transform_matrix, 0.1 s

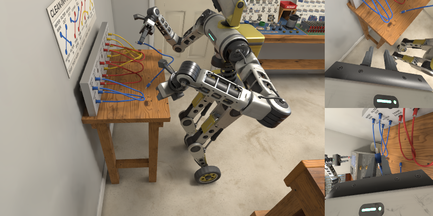R 445 -203 1050, 42 75 -50, 30 -64 -71, 15. L 393 310 1069, 24 -51 -83, -90 -43 0, 31. Base. Camera 512 921 1590, -14 -71 -69, -99 15 4
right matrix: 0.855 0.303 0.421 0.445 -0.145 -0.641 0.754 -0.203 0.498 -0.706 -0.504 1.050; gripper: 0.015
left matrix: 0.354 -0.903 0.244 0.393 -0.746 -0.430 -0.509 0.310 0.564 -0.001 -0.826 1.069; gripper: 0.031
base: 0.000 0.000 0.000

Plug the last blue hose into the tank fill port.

right matrix: 0.856 0.302 0.421 0.445 -0.145 -0.641 0.754 -0.203 0.497 -0.706 -0.504 1.050; gripper: 0.000
